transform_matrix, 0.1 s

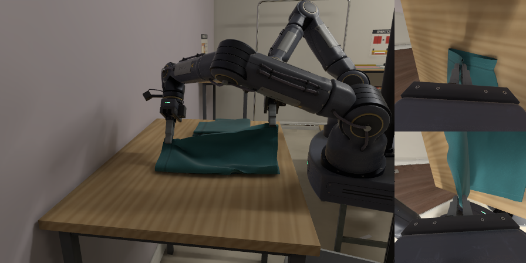R 292 94 119, -16 70 -70, 16 -68 -72, 9. L 588 229 75, -11 49 -86, 20 -84 -50, 5. Base. Camera 146 1020 381, 38 -88 -30, -92 -39 -2
right matrix: 0.973 0.162 -0.163 0.292 0.230 -0.677 0.699 0.094 0.003 -0.718 -0.696 0.119; gripper: 0.009
left matrix: 0.973 0.202 -0.113 0.588 0.231 -0.841 0.489 0.229 0.004 -0.502 -0.865 0.075; gripper: 0.005
base: 0.000 0.000 0.000

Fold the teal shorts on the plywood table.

right matrix: 0.973 0.162 -0.162 0.295 0.229 -0.680 0.697 0.078 0.003 -0.715 -0.699 0.107; gripper: 0.006
left matrix: 0.973 0.190 -0.132 0.591 0.232 -0.798 0.556 0.221 0.000 -0.571 -0.821 0.068; gripper: 0.000
